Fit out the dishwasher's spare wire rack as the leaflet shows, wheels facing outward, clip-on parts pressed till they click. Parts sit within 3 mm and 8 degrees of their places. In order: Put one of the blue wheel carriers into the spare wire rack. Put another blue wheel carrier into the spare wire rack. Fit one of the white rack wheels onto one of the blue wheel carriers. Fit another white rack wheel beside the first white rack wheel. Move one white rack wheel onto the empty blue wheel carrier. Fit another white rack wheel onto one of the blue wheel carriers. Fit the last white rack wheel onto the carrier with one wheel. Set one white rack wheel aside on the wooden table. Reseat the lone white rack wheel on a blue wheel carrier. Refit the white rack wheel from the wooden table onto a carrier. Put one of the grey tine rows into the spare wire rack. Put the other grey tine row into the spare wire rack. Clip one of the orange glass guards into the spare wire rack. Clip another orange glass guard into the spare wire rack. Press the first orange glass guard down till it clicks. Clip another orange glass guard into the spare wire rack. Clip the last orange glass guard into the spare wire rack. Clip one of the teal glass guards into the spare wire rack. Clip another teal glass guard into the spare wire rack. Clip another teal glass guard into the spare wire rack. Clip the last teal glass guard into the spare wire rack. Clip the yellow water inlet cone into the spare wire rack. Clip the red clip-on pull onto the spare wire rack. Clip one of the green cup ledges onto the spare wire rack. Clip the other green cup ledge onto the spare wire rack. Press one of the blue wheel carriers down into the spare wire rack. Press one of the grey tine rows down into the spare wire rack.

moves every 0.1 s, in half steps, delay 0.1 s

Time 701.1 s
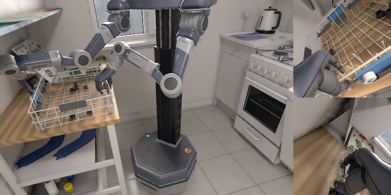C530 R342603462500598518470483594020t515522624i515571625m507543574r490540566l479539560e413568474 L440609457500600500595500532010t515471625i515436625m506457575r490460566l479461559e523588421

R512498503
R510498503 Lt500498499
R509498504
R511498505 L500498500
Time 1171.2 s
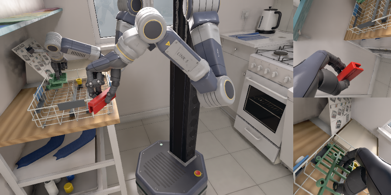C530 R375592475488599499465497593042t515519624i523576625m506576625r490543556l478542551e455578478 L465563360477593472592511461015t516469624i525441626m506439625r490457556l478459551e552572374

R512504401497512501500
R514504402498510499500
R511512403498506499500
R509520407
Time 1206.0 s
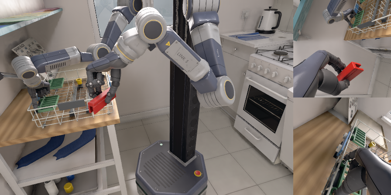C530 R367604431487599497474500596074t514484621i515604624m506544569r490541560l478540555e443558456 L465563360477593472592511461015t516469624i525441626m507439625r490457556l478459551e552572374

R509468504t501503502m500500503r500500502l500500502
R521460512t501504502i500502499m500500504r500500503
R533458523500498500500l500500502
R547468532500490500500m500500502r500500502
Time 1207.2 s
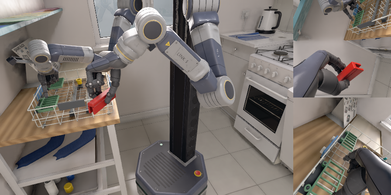C530 R378592438487599495465500594069t515488623i515601625m506543574r490540566l478539559e452569462 L465563360477593472592511461015t516469624i525441626m507439625r490457556l478459551e552572374

hold
hold
hold
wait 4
Lt505477492i496515494m500507497
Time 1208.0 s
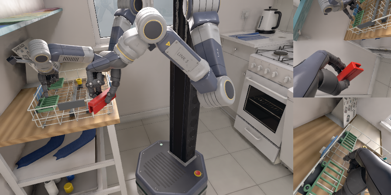C530 R379592438487599495465500594069t515488623i515601625m506543574r490540566l478539559e452569462 L465563360477593472592511461015t516469624i525441626m507439625r490457556l478459551e552572374

hold
hold
hold
Lt503477492i498514495m499506498
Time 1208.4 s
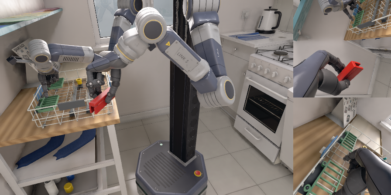C530 R379592438487599495465500594069t515488623i515601625m506543574r490540566l478539559e452569462 L465563360477593472592511461015t517470624i523440626m508440625r490457556l478459551e552572374

hold
hold
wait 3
Lt502478492
hold
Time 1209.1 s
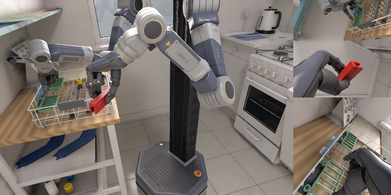C530 R379592438487599495465500594069t515488623i515601625m506543574r490540566l478539559e452569462 L465563360477593472592511461015t517469624i523440626m507439625r490457556l478459551e552572374

hold
hold
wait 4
Lt501478492
hold
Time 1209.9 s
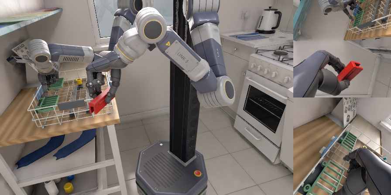C530 R379592438487599495465500594069t515488623i515601625m506543574r490540566l478539559e452569462 L465563360477593472592511461015t517469624i523440626m507439625r490457556l478459551e552572374

hold
hold
hold
hold
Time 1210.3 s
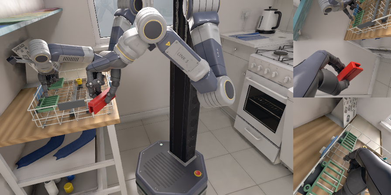C530 R379592438487599495465500594069t515488623i515602625m506543574r490540566l478539559e452569462 L465563360477593472592511461015t515469624i523440626m507439625r490457556l478459551e552572374

hold
hold
hold
hold
hold
hold
hold
hold
hold
hold
hold
hold
hold
hold
hold
hold
hold
Lm499508496
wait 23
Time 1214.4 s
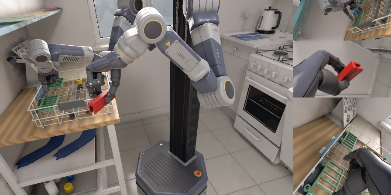C530 R379592438487599495465500594069t515488623i515602625m506543574r490540566l478539559e452569462 L465563360477593472592511461015t515469624i523440626m507439625r490457556l478459551e552572374

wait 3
R496498505500492500500t500503501i500501500 Lt502478492i499513495m499507497
R491498509503484499500t500509502i500496501
R489498514503476499500t500509501i500495500
R487498518504470500500t500510500i500492500
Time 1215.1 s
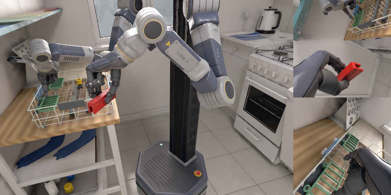C530 R377592439488599495458499591063t515494624i515600625m506543574r490540566l478539559e452569463 L465563360477593472592511461015t515469624i524440626m506439625r490457556l478459551e552572374

R484496519504468500500t500501500i500497500l501500500
R482496518504466500500t500507501i500492501m500500499r500500499l501500499
R483496516504466502500t500508500i500492500m500500501r500501500l501500500
R483498516504466502500t500511500i500489500
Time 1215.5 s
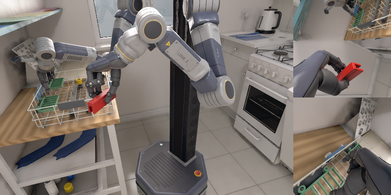C530 R373592443489599496437496577051t515501625i515591626m506543574r490540565l479539559e453573468 L465563360477593472592511461015t515469624i524440626m506438625r490457556l478459551e552572374

R483498516504468500500t500509499i500490499m500500501r500500501l500500501
R482496518504468500500t500510500i500489500
R482496518504466500500t500510500i500488500
R483498516504466502500t500510500i500490500
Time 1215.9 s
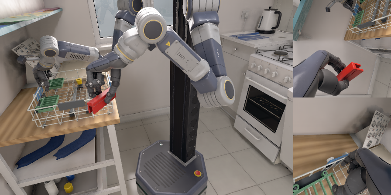C530 R370591446490599497419494559031t515514624i515578625m506543575r490540566l479539560e454576474 L465563360477593472592511461015t515469624i524440626m506438625r490457556l478459551e552572374

R484500515505468504500t500509500i500495500
R484500515505468504500t500500499i500497500m500500499
R482500514503468504500t500505499i501491498m500500498r500500498l500500499
R481500513503466504500t500501500i500498500m500501500r500500499l501500500
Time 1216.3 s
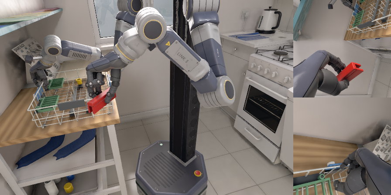C530 R366591449489599498407491537020t515522624i515570625m506543574r490540566l479539560e455578479 L465563360477593472592511461015t515469624i524440626m506438625r490457556l478459551e552572374

R481502513503466504500t500507499i500494499m500500499r500500499l500500499
R481500513502468505500t500500501i499504501m500500501r500500501l500500501
R482500514504468506500
R483500512505468504500
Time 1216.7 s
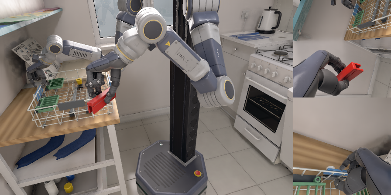C530 R361592451487599497402487512014t515525624i515567625m506543574r490540566l478539559e455580483 L465563360477593472592511461015t515469624i524440626m506438625r490457556l478459551e552572374

R483500512503466504500i500501500
R483500512502466505500
R482502514502468505500
R482504514503470504500 Lt504478492i497513495m500509496
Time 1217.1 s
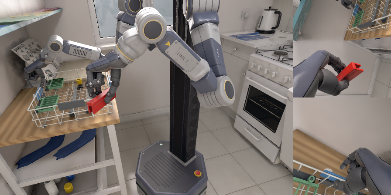C530 R357592453484599496402484487017t515524625i515569625m506543574r490540566l478539560e455580486 L465563360477593472592511461015t515469624i524440626m506438625r490457556l478459551e552572374

R489510510503480504500
R496518505501490503500
R501514503500496500500
R501504503
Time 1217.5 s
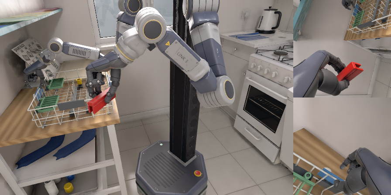C530 R354595455483598495405483474017t515524625i515569625m506543574r490540566l478539560e454580488 L465563360477593472592511461015t515469624i524440626m507439625r490457556l478459551e552572374

hold
hold
R501510503
R501524503
R501530503
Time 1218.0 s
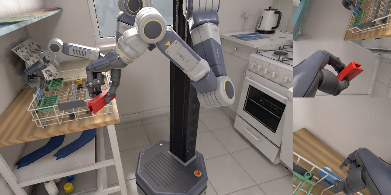C530 R354596455483599495405483474017t515524625i515569625m506543574r490540566l478539560e455580489 L465563360477593472592511461015t515469624i524440626m507439625r490457556l478459551e552572374

R499528502
R500526500
R502522501
R502512501
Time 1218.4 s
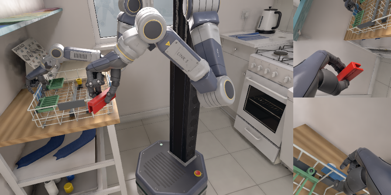C530 R354603455484599495405483474017t515524625i515569625m506543574r490540566l478539560e456581489 L465563360477593472592511461015t515469624i524440626m507439625r490457556l478459551e552572374

hold
hold
hold
Rt500507500i500495500
hold
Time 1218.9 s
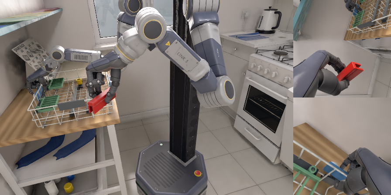C530 R354604455484599495405483474017t515524625i515569625m506543574r490540566l478539560e457582490 L465563360477593472592511461015t515469624i524440626m507439625r490457556l478459551e552572374

Rt500506500i500495500
Rt500505500i500495500
Rt500505500i500495500
Rt499506500i500495500
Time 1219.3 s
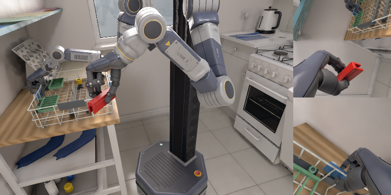C530 R354604455484599495405483474005t515532625i516562626m506543574r490540566l478539560e457582490 L465563360477593472592511461015t515469624i524440626m507439625r490457556l478459551e552572374

Rt500506500i501495500
Rt500506500i501495500
Rt500506499i501495500
Rt500501499i500494500
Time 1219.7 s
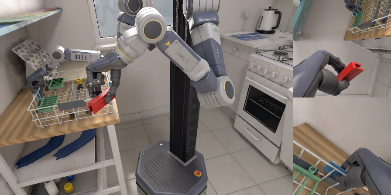C530 R354604455484599495405483474000t515538625i516557626m506543574r490540566l478539560e457581490 L465563360477593472592511461015t515469624i524440626m507439625r490457556l478459551e552572374

Rt500506498i500496498m500500499r500500499l501500499
Rt501507498i501495498m500500497r500500497l501500497
Rt501510498
Rt501508498i501495498m500500497r500500497l500500497
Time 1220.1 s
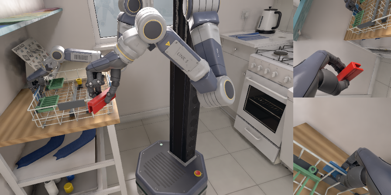C530 R354604455484599495405483474000t515538625i516556626m506544572r490540564l479539558e457582490 L465563360477593472592511461015t515469624i524440626m507439625r490457556l478459551e552572374

Rm500500497r500501498
hold
hold
R502498501t500507498m500500499r500501498l500501499
R504498502
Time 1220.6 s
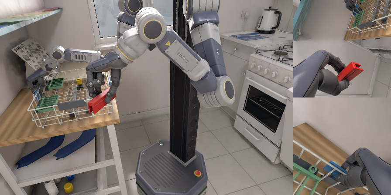C530 R354604455484599495405483474000t515539625i516556626m506544569r490541562l479539556e457582490 L465563360477593472592511461015t515469624i524440626m507439625r490457556l478459551e552572374

hold
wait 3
Lt504478492m499508497
hold
hold
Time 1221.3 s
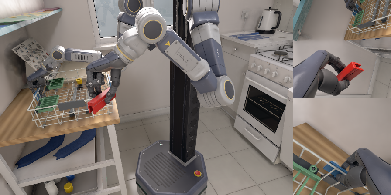C530 R354604455484599495405483474000t515540625i516557626m506544568r490542560l478540555e457582490 L465563360477593472592511461015t515469624i524440626m507439625r490457556l478459551e552572374

R502496501
hold
R501496503
hold
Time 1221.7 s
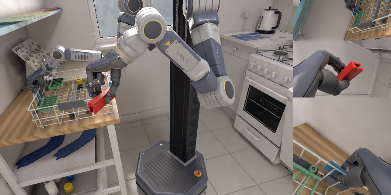C530 R354604455484599495405483474000t515540625i516557626m506544568r490542560l478540555e457582490 L465563360477593472592511461015t516469624i524440626m506439625r490457556l478459551e552572374

hold
hold
R502496501t501507498i501492498m500500499
R502492501l500500499
R502490501m500500499r500500499
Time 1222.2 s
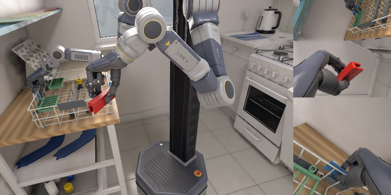C530 R354604455484599495405483474000t515540625i516557626m506544568r490542560l478540555e457582490 L465563360477593472592511461015t516469624i524440626m506439625r490457556l478459551e552572374

R502490501t501508498m500500499
hold
hold
hold
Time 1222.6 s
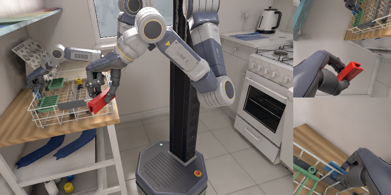C530 R354603455484599495405483474000t515539625i516556626m506544567r490541560l478540554e457581490 L465563360477593472592511461015t516469624i524440626m506439625r490457556l478459551e552572374

Rt502517494i503485494
Rt503528488i505475488
R502502501t504536482i506467482m500501498r500501498l501501499
R502506501l501501498
R500508500t505535482i507468482m500500497r500501498
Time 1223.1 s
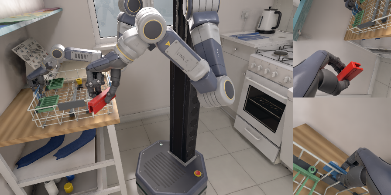C530 R355603455483599495405483474000t515540625i516554625m506544566r490542559l478541554e457582490 L465563360477593472592511461015t516469624i524440626m506439625r490457556l478459551e552572374

R499508502m500500498r499501498l500501498
R499508502
R502506501
hold
